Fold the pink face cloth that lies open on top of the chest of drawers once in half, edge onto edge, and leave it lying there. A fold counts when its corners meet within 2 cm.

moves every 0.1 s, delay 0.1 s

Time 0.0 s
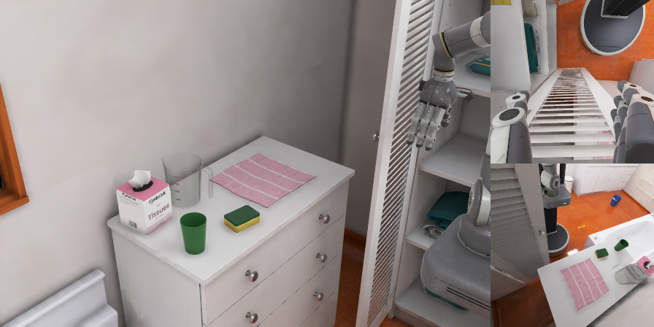C530 R646695643500600500434500425152t500408676i530590678m500590678r470590678e652591551

hold
Ri500503499r500503499
Ri500513494r500513494
Ri500520490r500520490
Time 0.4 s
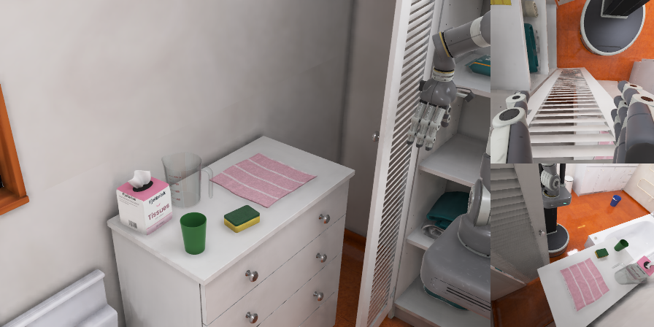C530 R646695643500600500434500425152t500408676i530594677m500590678r470594677e652591551

Ri500527483r500527483
Ri500521485r500521485
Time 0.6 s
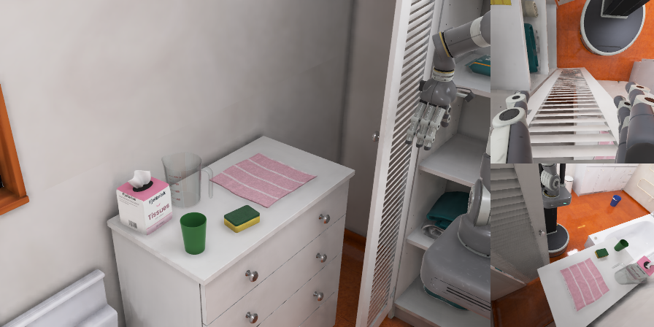C530 R646695643500600500434500425152t500407676i530610668m500590678r470610668e652591551

Ri500514489r500514489
Ri500507494r500507494
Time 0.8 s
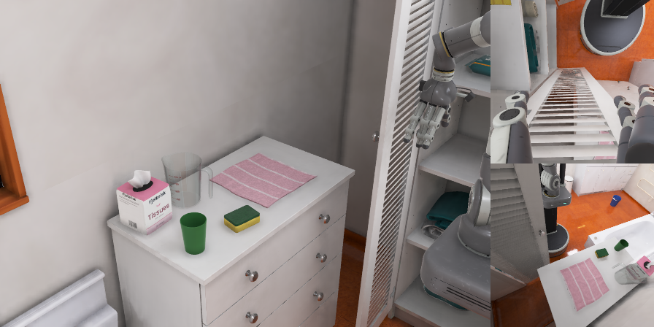C530 R646695643500600500434500425152t500407676i530621660m500590678r470621660e652591551

hold
Rt500501500m500499500
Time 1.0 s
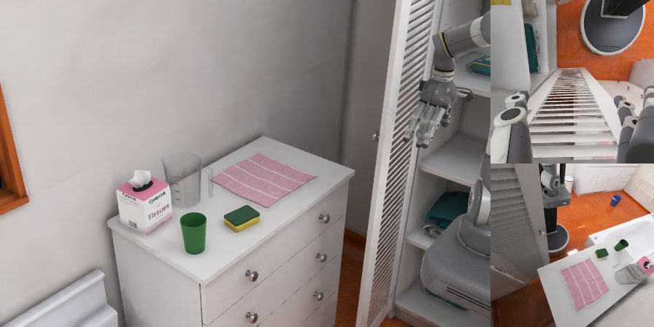C530 R646695643500600500434500425152t500407676i530624657m500590678r470624657e652591551

R500504491500501499500t500509500m500491500
R499509477500504497500t500512500m500488500
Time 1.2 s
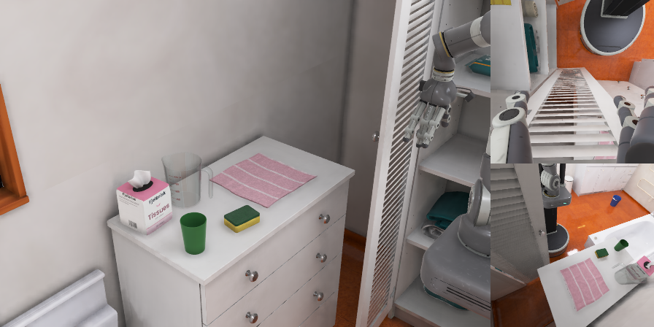C530 R646696642501600500433500425152t500410676i530625657m500587679r470625657e652591550

R496514464500507496500t500511499m500489499
R493518457500510496500t500509499m500490499
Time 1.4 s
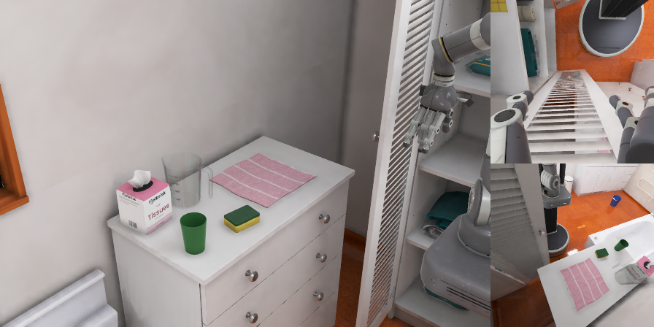C530 R645699634504600500430502429136t500419676i530625657m500578678r470625657e650589545

R491520456500514497500t500507500m500489500
R488519459500516498500t500507500m500488500
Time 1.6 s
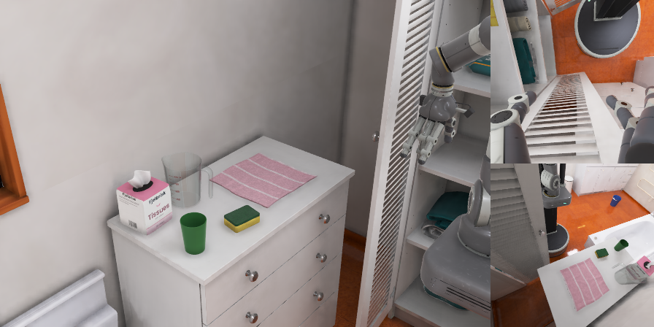C530 R643704624506600500423505437125t500423676i530625657m500571678r470625657e647588538

R485517464500517498500t500507500m500488500
R485516469500517499500t500507500m500488500
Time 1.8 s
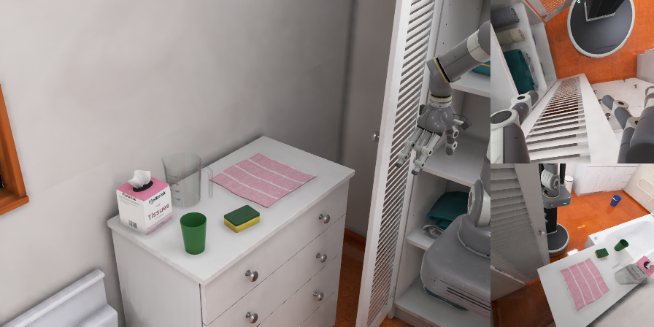C530 R640708616508600499415506448113t500427676i530625657m500564678r470625657e645587533

R484515473500517499500t500508500m500488500
R482514476500518499500t500508499m500488500
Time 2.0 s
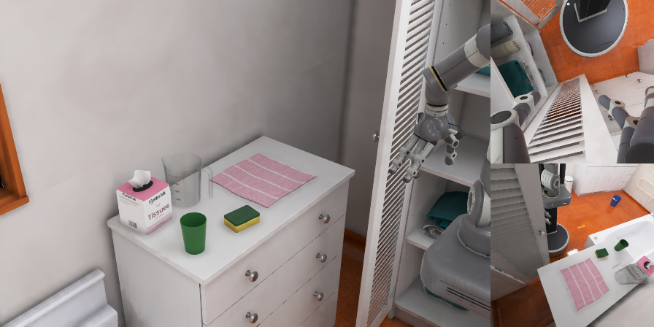C530 R636711610508600499409507460102t500431676i530625657m500556678r470625657e644587530

R481513480500518500500t500509500m500488500
R481512482501517500500t500509500m500488500
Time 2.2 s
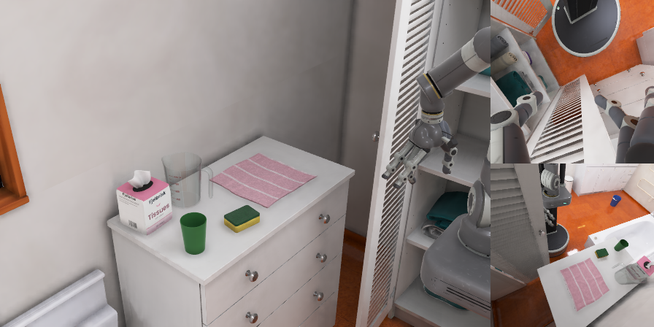C530 R632714606509600498404508473090t500436676i530625657m500549678r470625657e644587529

R480511483501517500500t500510500m500488500
R479511485501517501500t500510500m500488500
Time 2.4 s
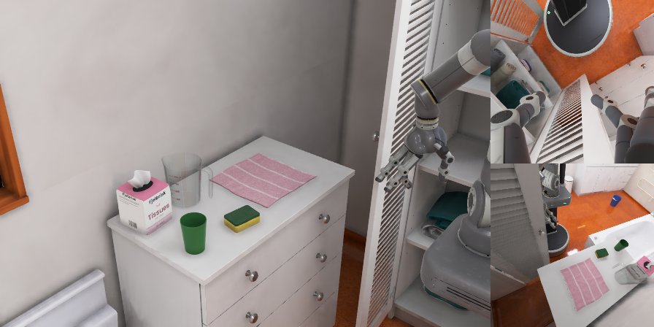C530 R628717602509600498401509486078t500441676i530625657m500542678r470625657e643587528

R478510487501517501500t500510500m500488500
R478509490502517501500t500510500m500495500
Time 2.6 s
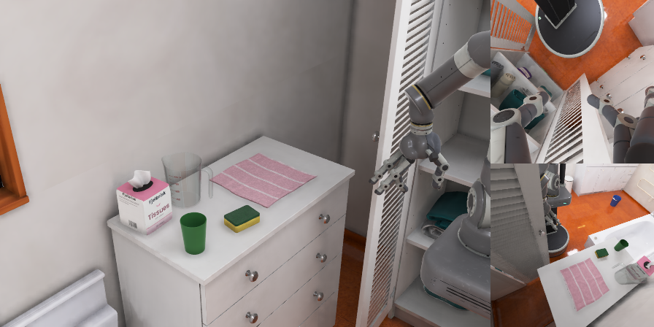C530 R623719599508600498400508499065t500447676i530625657m500535678r470625657e643587529

R477508491502517501500t500511500m500495500
R478507492502517501500t500512500m500496500
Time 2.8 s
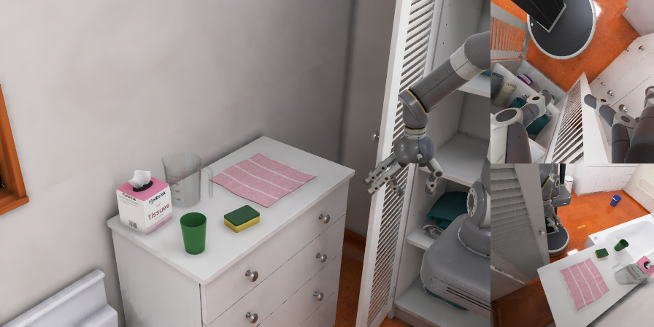C530 R617721597508600499401508513057t500452676i530625657m500532678r470625657e642587530

R478507494502517501500t500512500
R478506496502518502500t500512500
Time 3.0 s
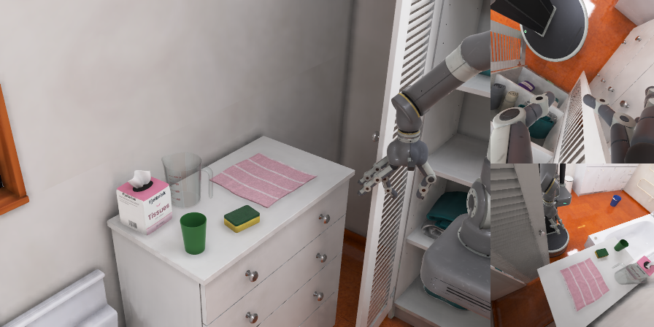C530 R613722595507600499404507526047t500459676i530625657m500529678r470625657e642587531

R478505498502517502500t500503499i500499501m500494499r500499501
R478505499502517502500t500511497i500495505m500482494r500495505
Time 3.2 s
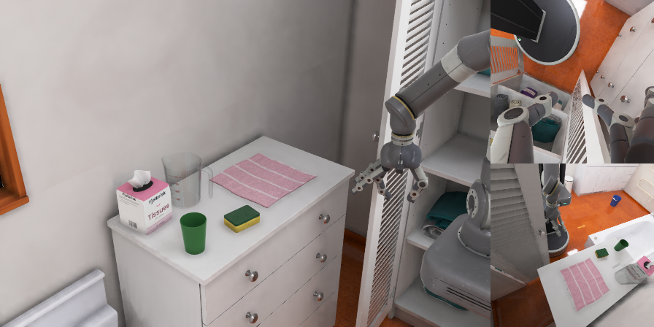C530 R608723595506600500408506539040t500464676i530625657m500528678r470625657e642588533

R478504500503517503500t500503499i500500501m500498499r500500501
R479503502503517503500t500511498i500497503m500491497r500497503
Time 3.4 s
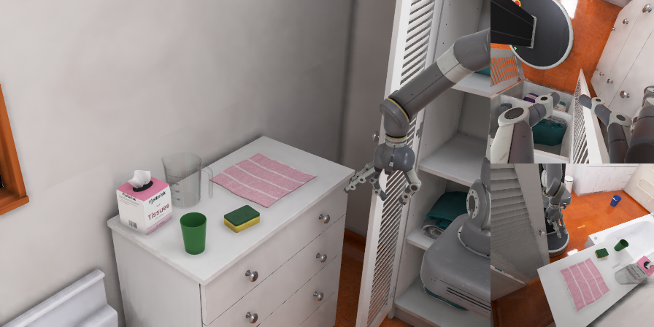C530 R603725595505600501414503551026t500469675i530623659m500518675r470623659e641588535

R480503503502517503500t500501501i500502498m500511503r500502498
R480503504502517503500
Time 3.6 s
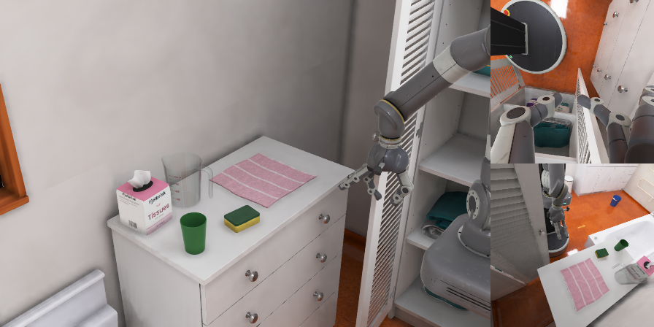C530 R598725596503600502422501562024t500472674i530622660m500519675r470622660e641588538

R480502505503517503500i500503497
R481502506503517503500i500504497r500504497
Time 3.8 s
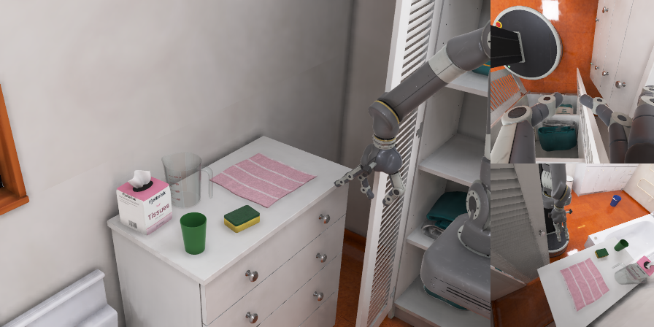C530 R594726597502600504431498572034t500470675i530622660m500527678r470622660e640589540

R482501508502517503500
R482501509502517504500i500502498r500502498e499503512
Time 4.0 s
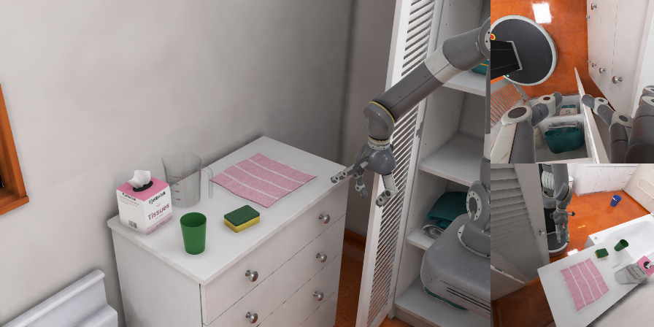C530 R590726599501600505441496581035t500470675i530624658m500528678r470624658e639589543

R483501509503517504500e499503511
R484500510503517504500
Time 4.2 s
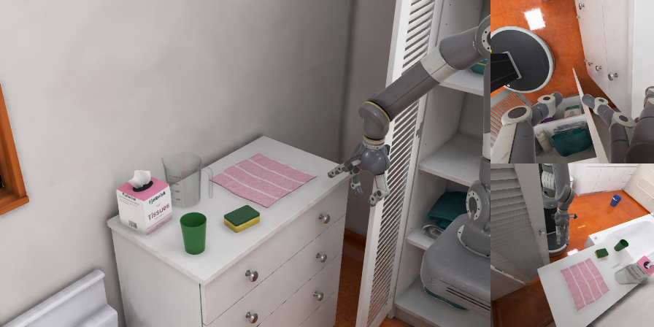C530 R586726601499600508453493588035t500470675i530625657m500529678r470625657e639590546

R484500511502517504500
R485501512502517504500
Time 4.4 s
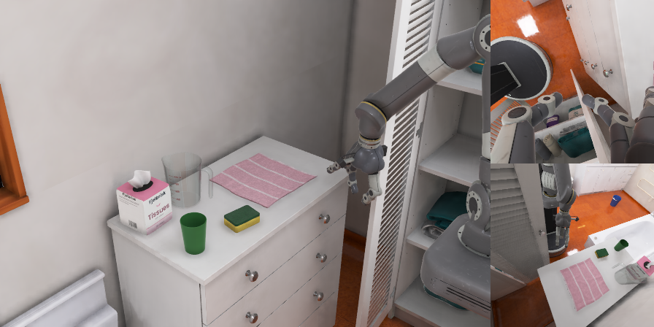C530 R582726603497600509465490593035t500470675i530625657m500529678r470625657e638591548

R486501513502517504500
R486500513503516504500
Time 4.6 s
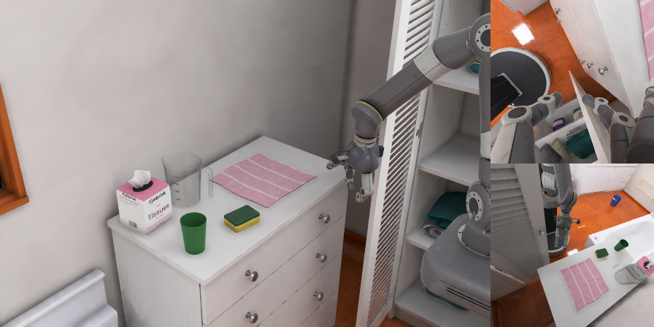C530 R579727606496599511478488597035t500470675i530625657m500529678r470625657e637591550

R486499514503516504500
R487499515502517504500
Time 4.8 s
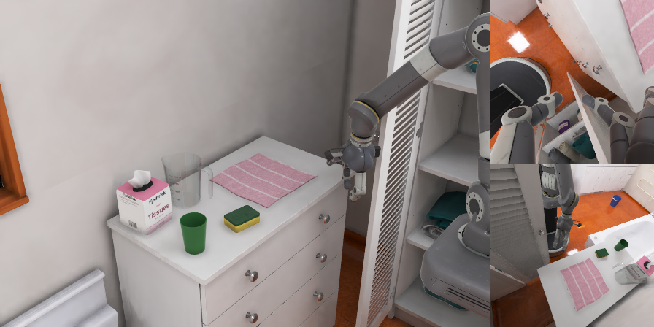C530 R576726610494599514491486599035t500470675i530625657m500529678r470625657e635592552

R488500516502517504500
R489500517503517504500
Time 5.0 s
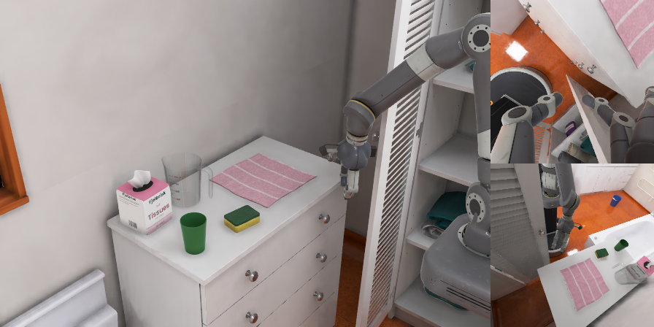C530 R573727613494599516505484599035t500470675i530625657m500529678r470625657e634593554

R489499517503517504500
R489499517502516504500
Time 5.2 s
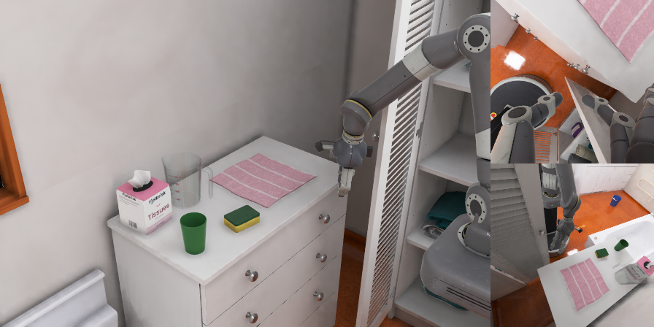C530 R571726617493598519518483597035t500470675i530625657m500529678r470625657e632594555

R490500518502516504500
R490500519503517505500
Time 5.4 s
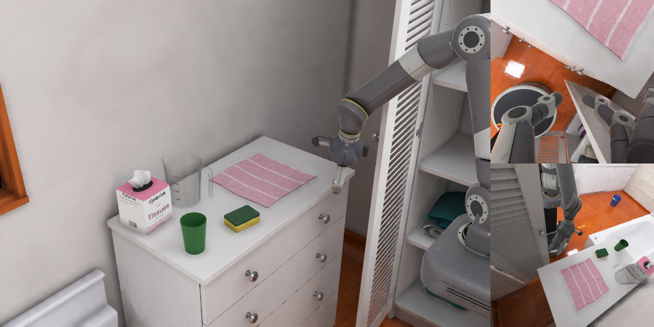C530 R569726621493598521531482593035t500470675i530625657m500529678r470625657e630595557

R490499518503517505500
R491498519503516505500
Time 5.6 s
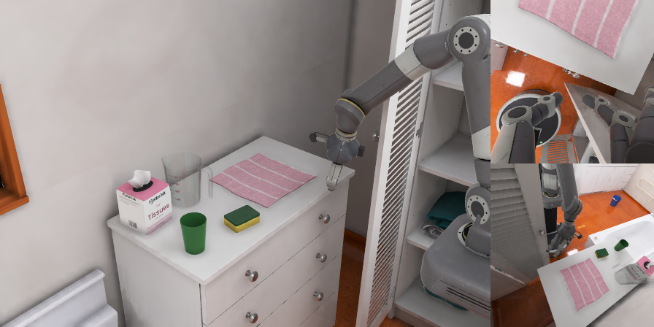C530 R566726625492597524544482588035t500470675i530625657m500529678r470625657e628596558

R492499520503517505500
R491500520503517504500
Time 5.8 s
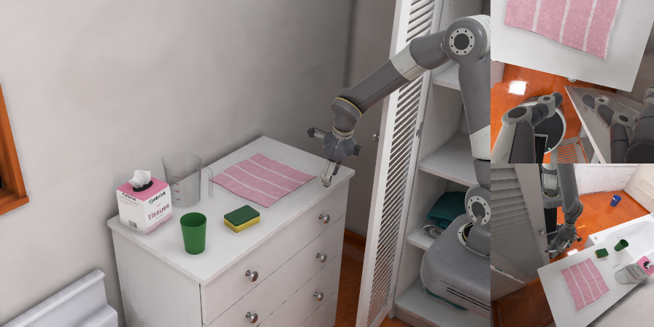C530 R565726630492596527556482581035t500470675i530625657m500529678r470625657e626596560

R491499520503516504500
R492499520503516505500e492505507
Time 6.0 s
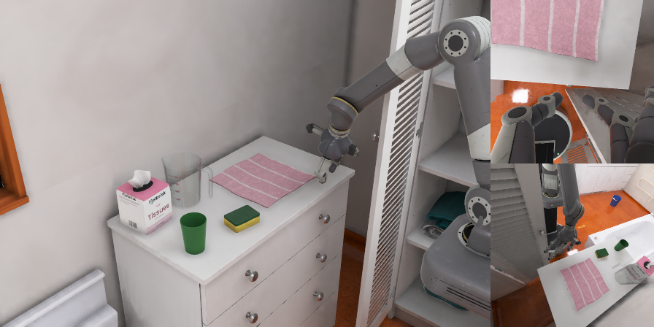C530 R563726634493595529566483573035t500470675i530625657m500529678r470625657e623598561

R492499521504516506500
R493500521504517506500
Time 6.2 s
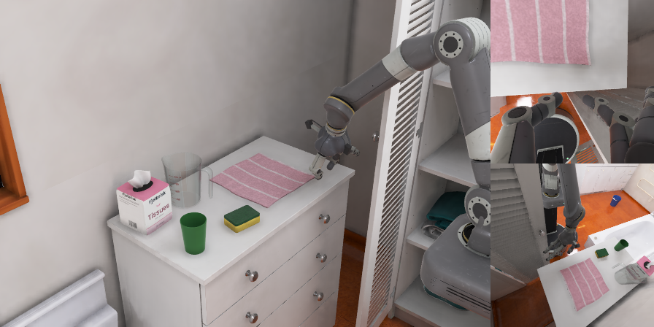C530 R561726639492594533576484564035t500470675i530625657m500529678r470625657e621599563

R492500520503516505500
R492499521503516505500
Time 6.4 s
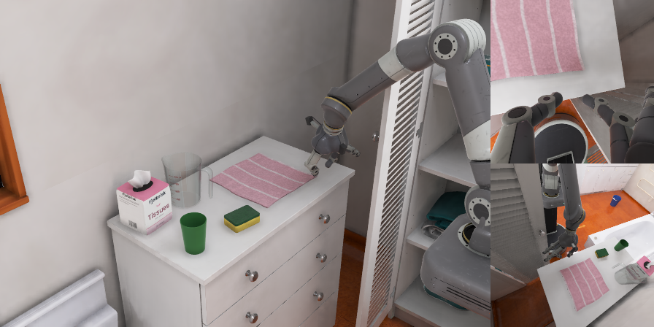C530 R559726644493593536584486553035t500470675i530625657m500529678r470625657e619600564

R493499522504516505500
R493499521504516506500
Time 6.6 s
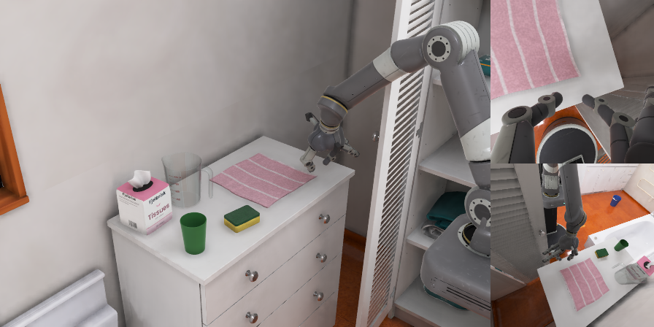C530 R558725649494592539590488542035t500470675i530625657m500529678r470625657e616602565

R493499520504516506500
R494499520505515505500
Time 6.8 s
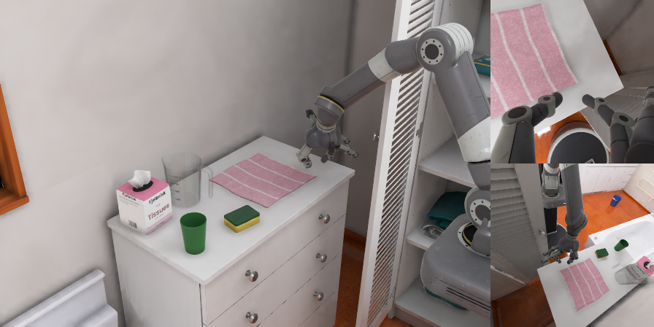C530 R556725654495591542595492530035t500470675i530625657m500529678r470625657e613604565

R495500517504513505500
R495499514503510504500
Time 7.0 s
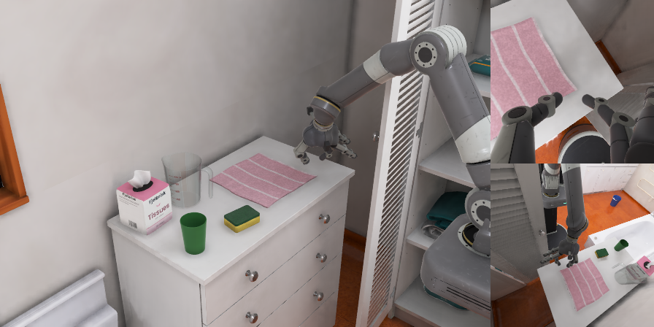C530 R555725658496589545598495519035t500470675i530625657m500529678r470625657e610605566

R498499510503506502500
R498500504502503501500
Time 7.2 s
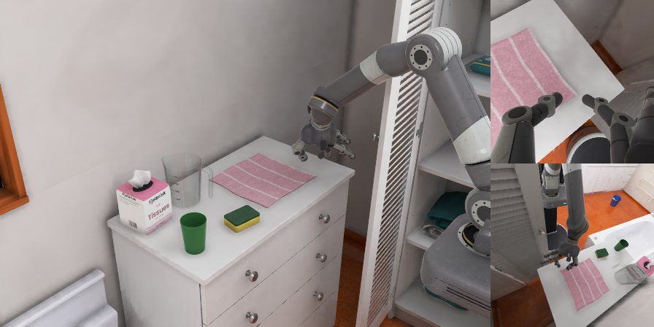C530 R554725660497589546599496514035t500470675i530625657m500529678r470625657e608606566

hold
hold
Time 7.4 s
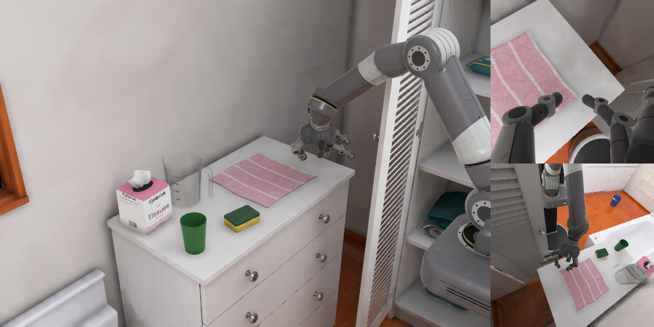C530 R554725660497588547599496513035t500470675i530625657m500529678r470625657e607606566

R500502500
R494512500
